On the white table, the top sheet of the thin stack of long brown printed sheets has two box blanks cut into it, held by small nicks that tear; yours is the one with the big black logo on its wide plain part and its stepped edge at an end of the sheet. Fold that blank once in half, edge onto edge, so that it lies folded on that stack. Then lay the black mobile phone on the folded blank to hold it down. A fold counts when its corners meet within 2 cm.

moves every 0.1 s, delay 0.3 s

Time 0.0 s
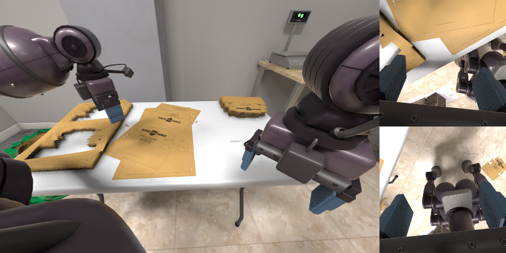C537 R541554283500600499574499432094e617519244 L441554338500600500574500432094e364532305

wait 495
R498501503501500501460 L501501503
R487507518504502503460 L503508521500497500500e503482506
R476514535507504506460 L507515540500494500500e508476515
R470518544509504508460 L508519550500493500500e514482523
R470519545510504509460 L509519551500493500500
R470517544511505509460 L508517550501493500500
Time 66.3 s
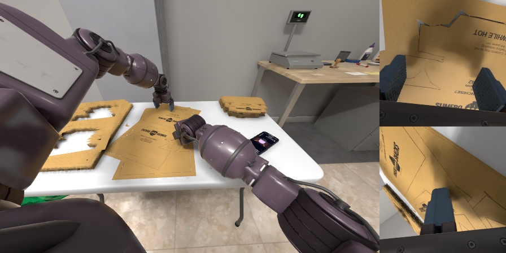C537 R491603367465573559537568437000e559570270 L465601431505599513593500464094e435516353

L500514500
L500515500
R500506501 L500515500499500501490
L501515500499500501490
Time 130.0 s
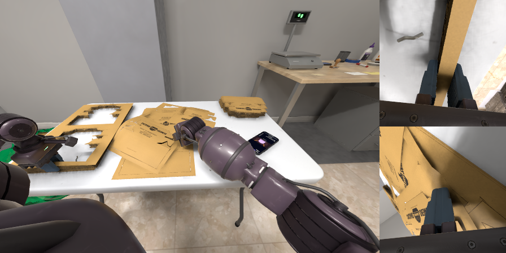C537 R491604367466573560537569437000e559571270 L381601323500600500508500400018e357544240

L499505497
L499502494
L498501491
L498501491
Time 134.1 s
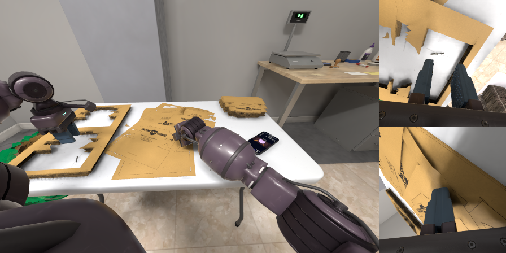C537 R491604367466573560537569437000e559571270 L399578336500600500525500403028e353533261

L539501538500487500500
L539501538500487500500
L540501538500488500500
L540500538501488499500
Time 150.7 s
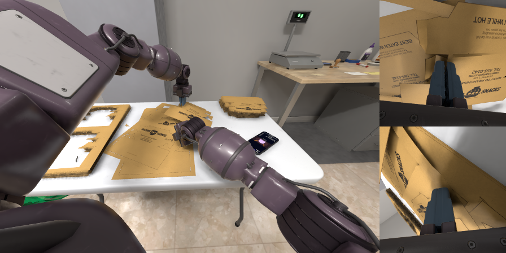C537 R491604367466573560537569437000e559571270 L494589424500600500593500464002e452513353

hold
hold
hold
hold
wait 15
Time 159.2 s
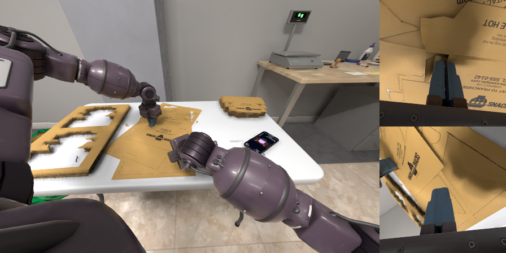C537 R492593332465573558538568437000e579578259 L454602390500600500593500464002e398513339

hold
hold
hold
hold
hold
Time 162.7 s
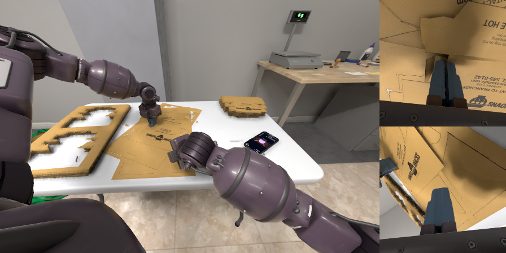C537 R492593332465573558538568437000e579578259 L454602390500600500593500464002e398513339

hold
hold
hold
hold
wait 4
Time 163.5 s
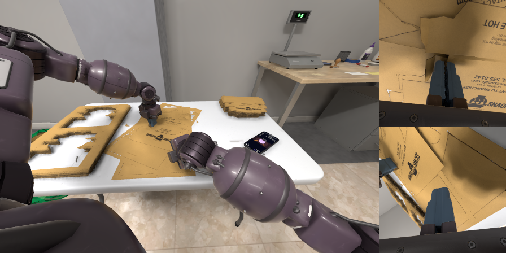C537 R492593332465573558538568437000e579578259 L454602390500600500593500464002e398513339

hold
hold
hold
hold
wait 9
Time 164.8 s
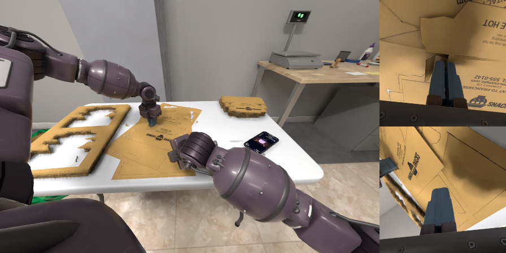C537 R492593332465573558538568437000e579578259 L454602390500600500593500464002e398513339

hold
hold
hold
hold
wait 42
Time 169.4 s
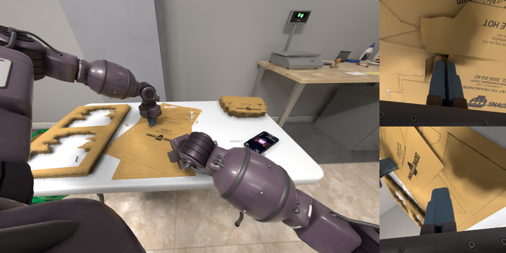C537 R492593332465573558538568437000e579578259 L454602390500600500593500464002e398513339

hold
hold
hold
hold
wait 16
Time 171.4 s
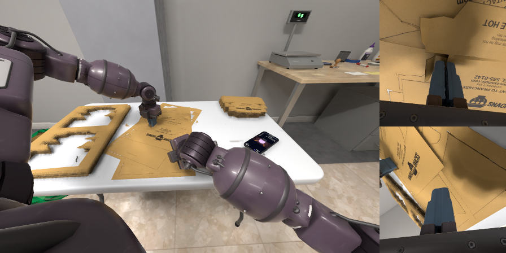C537 R492593332465573558538568437000e579578259 L454602390500600500593500464002e398513339

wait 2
R495508520500499500500
R490515539500497500500
R490516537 L500501501
R494513524500498500500
R497510512
R499508506 L500500500
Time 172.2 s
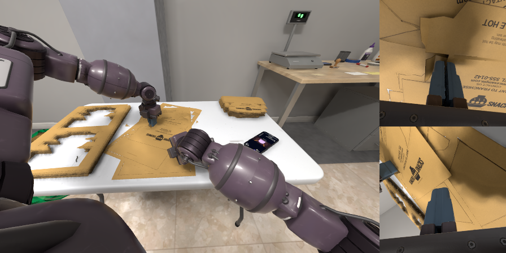C537 R490596340464573558539568438000e574576262 L455602390500600500593500464002e398513339

R499508502
R499507501
R499507501
R500507501 L500498500
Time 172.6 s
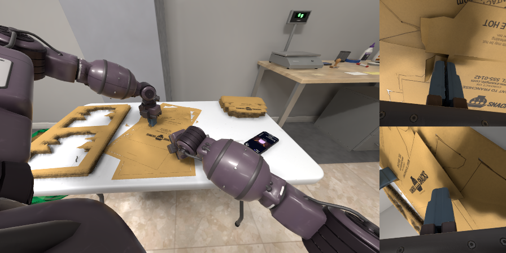C537 R488601347463573557540568438000e570576264 L455602390500600500593500464002e398513339

R500505500 L502489499500499500500
L504479499500497500500
L507476498501497503500
L511477497502498507500
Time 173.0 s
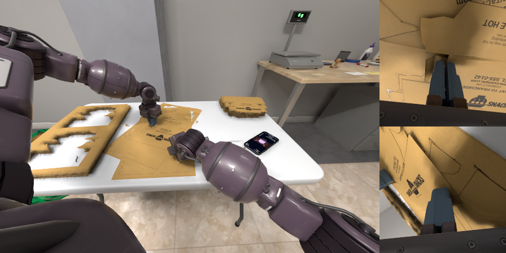C537 R488604348463573557540568439000e569577264 L455601390500600500593500464002e398513339

L514478496503499509500
L516480495504500510500
L518483494504500510500
L521485493503500510500
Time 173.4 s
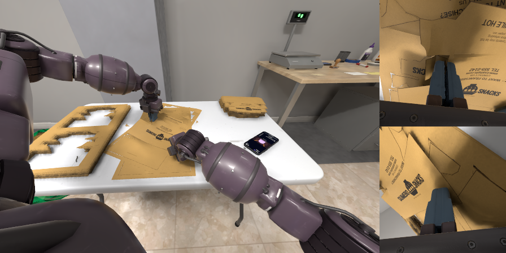C537 R488604348463573557540568439000e569577264 L457592389495600502594505468002e396514338

L522488493502500509500
L524492492502500507500
L525496492501500505500
L525498492500500501500
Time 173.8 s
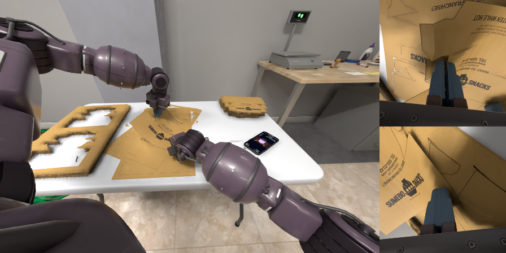C537 R488604348463573557540568439000e569577264 L465584387480598507592521468002e404509342

L526503492498500494500
L526507491497500489500e508501502
L523511492497500491500e510501503
L519515494e515499504
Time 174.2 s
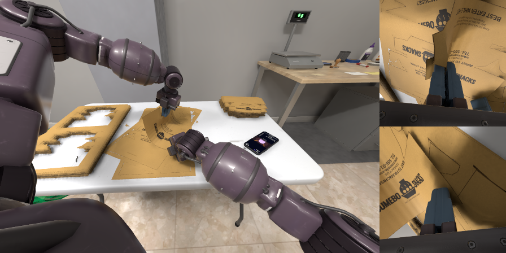C537 R488604348463573557540568439000e569577264 L474582384473596509590529469002e415503345

L515516496
L510517497
L506518498
L503518499
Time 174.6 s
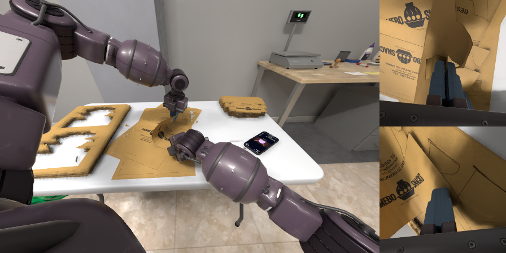C537 R488604348463573557540568439000e569577264 L485586380483598506593518468002e421502347

L501517500
L500516501
L500514501
L500512500
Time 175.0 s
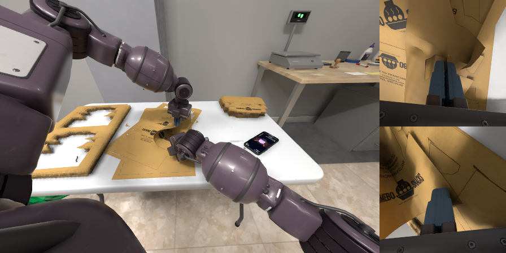C537 R488604348463573557540568439000e569577264 L489593378483598506593518468002e427502349

L500511500
L500510501
L500507501
hold
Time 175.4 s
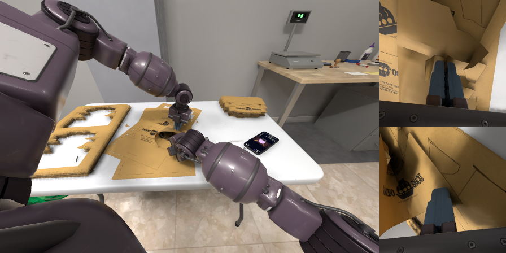C537 R488604348463573557540568439000e569577264 L489598378483598506593518468002e430503350

hold
hold
hold
hold
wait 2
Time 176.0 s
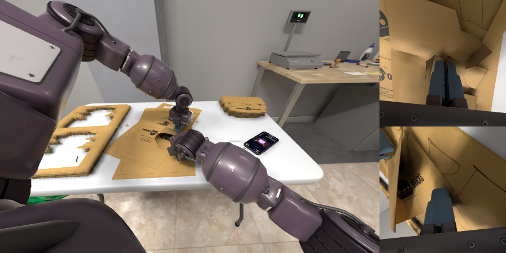C537 R488604348463573557540568439000e569577264 L489602378484598506593517468002e432504350

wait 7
R500497500
R502492498
R509490489
R516491479
R521482475
R519470479
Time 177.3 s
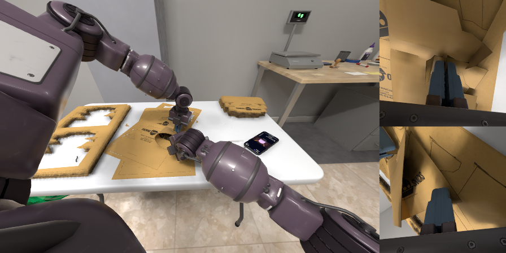C537 R488602347463573557540568439000e570576264 L489602378483598506593518468002e432504350

R507461494
R492461511
R479472524 L499502501
R475488529
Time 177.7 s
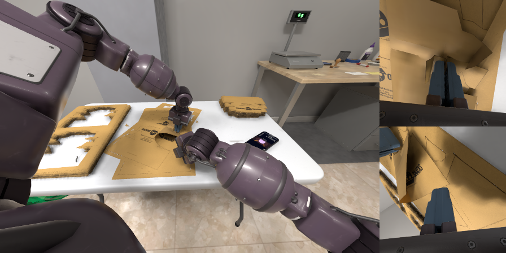C537 R495594338463573557540568439000e580575260 L489601378483598506593518468002e432504350

R480506524
R488521515
R495530508e489517496 L501501499
R499537504
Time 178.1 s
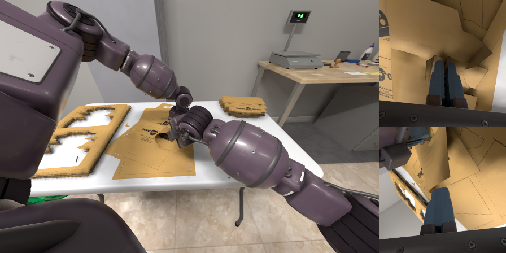C537 R489582346463573557540568438000e573566268 L489602379483598506593518468002e432504350

R501539504
R501539505497500500500
R499528505
R500517499
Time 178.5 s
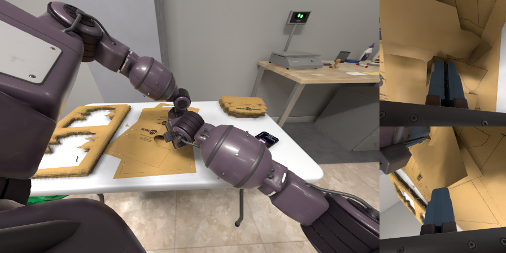C537 R486588349463572559540569440000e569571268 L488603381484598512593519467003e432504350

R500518499
R501520500
R501516500
hold
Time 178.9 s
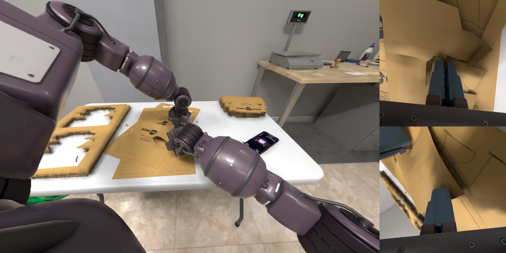C537 R486599349463572559539570440000e568575266 L488602379484598509593518467003e432504350

hold
hold
R500502500
hold
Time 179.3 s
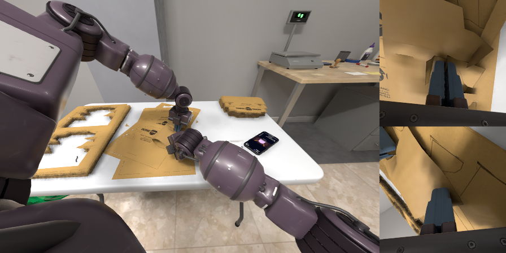C537 R486604349463572558540569439000e567577265 L489601379484598506593517468002e432504350

hold
hold
hold
hold
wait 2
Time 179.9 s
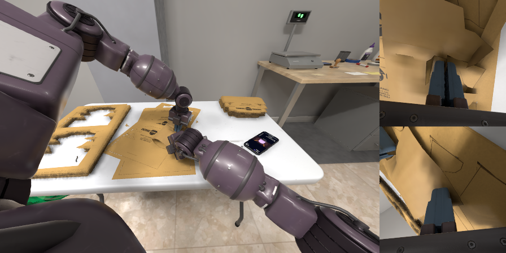C537 R486604349463573557540568439000e567577265 L489602379484598506593518468002e432504350

hold
hold
hold
hold
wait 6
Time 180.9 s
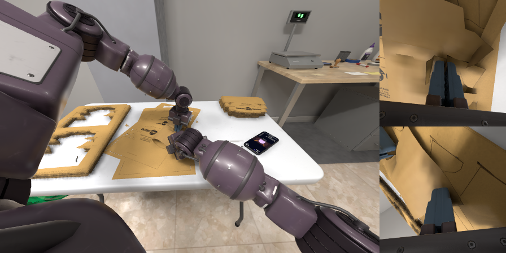C537 R486604349463573557540568439000e567577265 L489602379484598506593518468002e432504350

hold
hold
hold
hold
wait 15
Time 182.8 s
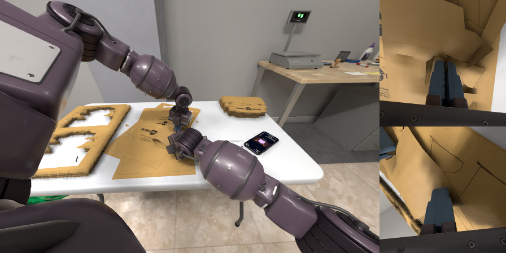C537 R486604349463573557540568439000e567577265 L489602379484598506593518468002e432504350

hold
hold
hold
hold
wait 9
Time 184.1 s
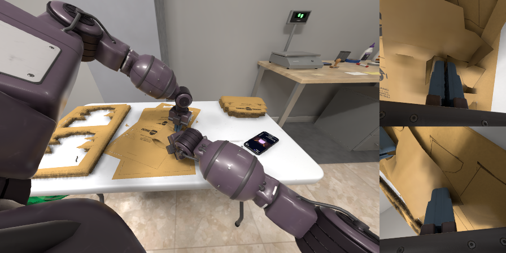C537 R486604349463573557540568439000e567577265 L489602379484598506593518468002e432504350

hold
hold
hold
hold
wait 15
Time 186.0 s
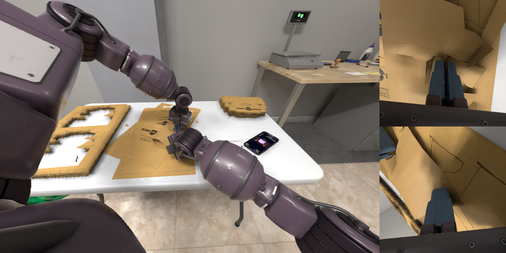C537 R486604349463573557540568439000e567577265 L489602379484598506593518468002e432504350

hold
hold
hold
hold
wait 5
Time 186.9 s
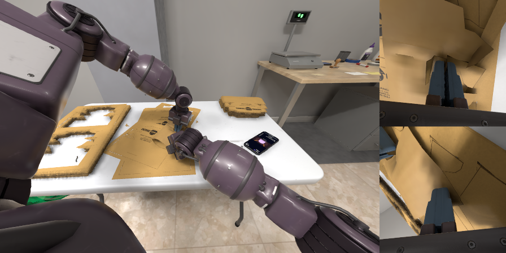C537 R486604349463573557540568439000e567577265 L489602379484598506593518468002e432504350

hold
hold
hold
hold
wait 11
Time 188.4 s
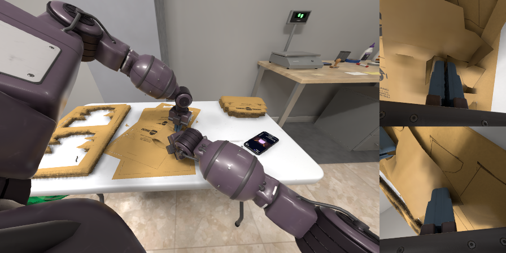C537 R486604349463573557540568439000e567577265 L489602379484598506593518468002e432504350

hold
hold
hold
hold
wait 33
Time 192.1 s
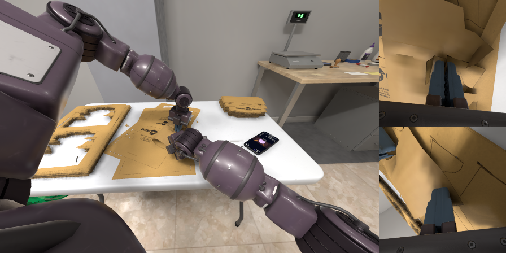C537 R486604349463573557540568439000e567577265 L489602379484598506593518468002e432504350

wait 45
L500499500500499500515
L500498500
L501498499
L502498499
L502497499
L502497500
L502496500
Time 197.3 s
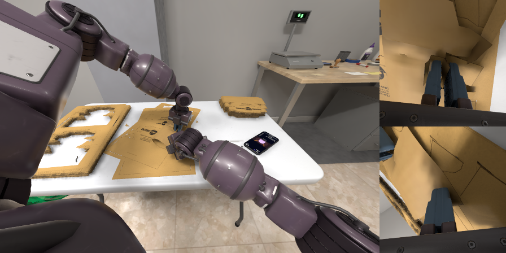C537 R486604349463573557540568439000e567577265 L489601379483598506593518468009e432503350

L501492500499500499500
L500482500498500496500
L498471502497501492532
L492462506497502492500
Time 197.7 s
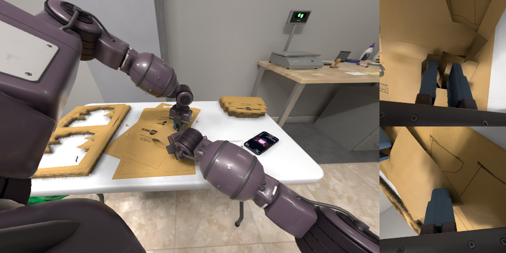C537 R486604349463573557540568439000e567577265 L490599378483598506593518468018e432503350

L486458510498503493500
L483456513498504494500
L483459513498504495500
L489474508498502497500
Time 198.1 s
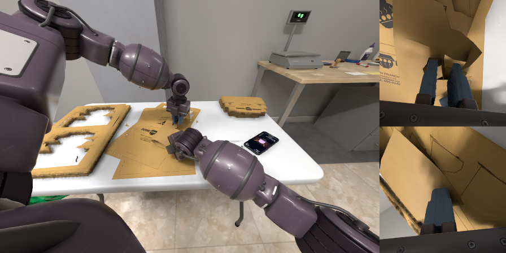C537 R486604349463573557540568439000e567577265 L488587379492600503594508467024e420503347

hold
hold
hold
hold
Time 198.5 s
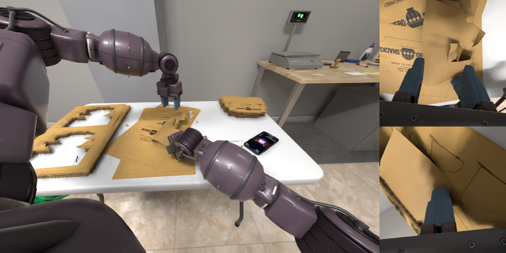C537 R486604349463573557540568439000e567577265 L482572384500600501592500462049e407506343

hold
hold
hold
hold
hold
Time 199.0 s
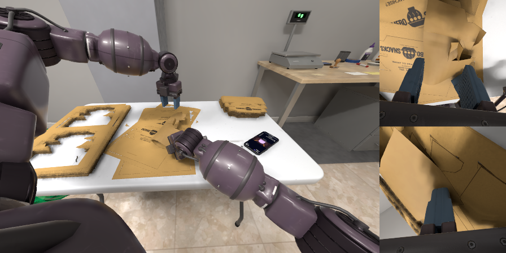C537 R486604349463573557540568439000e567577265 L482571384500600500593500462049e407506343

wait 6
L500500501
hold
hold
L499500501
L498499501
L498499501501500500500
L497499502
L497499502500499500500
L497499502500499500500
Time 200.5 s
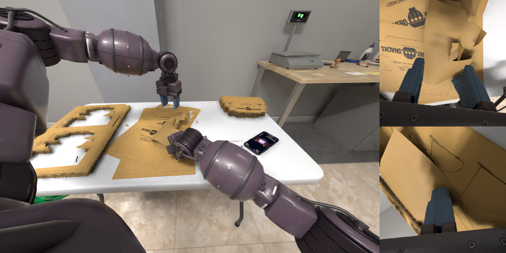C537 R486604349463573557540568439000e567577265 L481571384500600500593500462049e407506343

L497498502501499500500
L496498502
L496498502500499500500
L497499503500499500500
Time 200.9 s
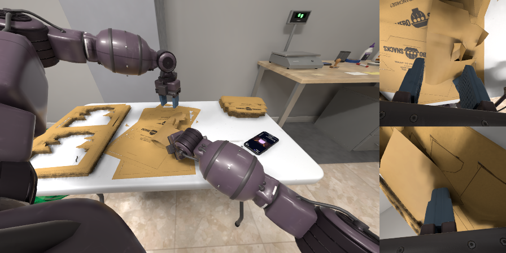C537 R486604349463573557540568439000e567577265 L480570384500600501593500463049e406507342

L497499503
L496499502500499500500
L497499502
L498500502500499500500e497504500
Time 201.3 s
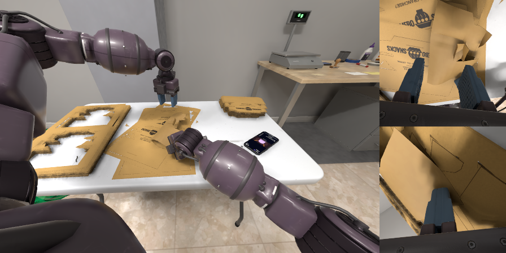C537 R486604349463573557540568439000e567577265 L479569385500600501593500464049e404508342

L498500502e496506502
L498501501500499500500e496507502
L500500501e496506502
L500501500500499500500e498506503
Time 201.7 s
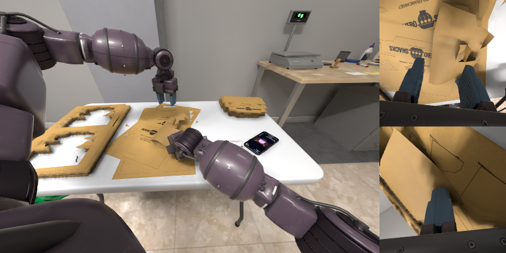C537 R486603349463573557540568439000e567577265 L477568386500600502594500465049e403509342

L501501501e499506502
L503502500499500499500e500507503
L504503500e501507503
L504502500e502508504
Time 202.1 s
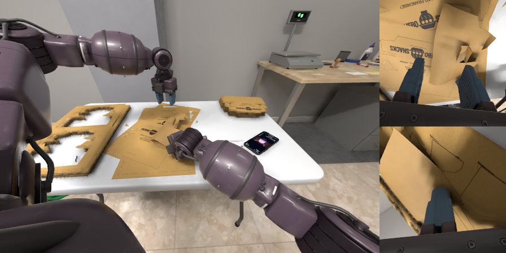C537 R486603349463573557540568439000e567576265 L476568386500600502594500467049e402512342

L505501500
L506501499499501500500e503506504
L507501499499502500500e503505504
L508501499e503506504
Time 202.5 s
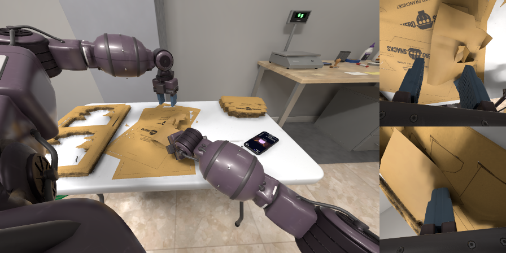C537 R486604349463573557540568439000e567577265 L478569387501600501594499467049e402515343

L508500499500501500500e503505504
L509501498499502500500e504505505
L509501498e505503505
L509501498500502500500e505503504
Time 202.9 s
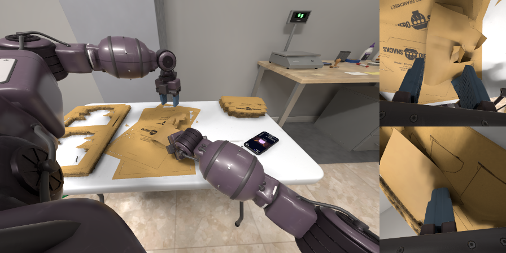C537 R486604349463573557540568439000e567577265 L481569386501600500594499465049e404518345

Re499500499 L509499499500502500500e505503504
L509499499e507501504
L509497498500501500500e507501504
L508501498500502500500e506504504
